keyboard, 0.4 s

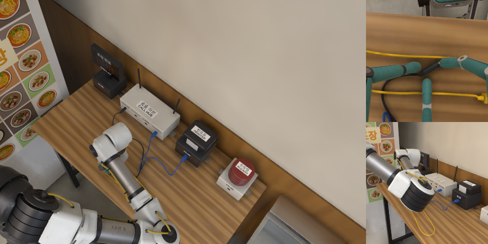R -146 1318 516, -10 99 -7, -41 3 91, 30, tips 0 -18 199, 25 14 199, -15 9 200. Base. Camera 1335, 9 86 51, 99 -10 0

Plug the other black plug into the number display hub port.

> a3 f3 x1 index -1 -1 0
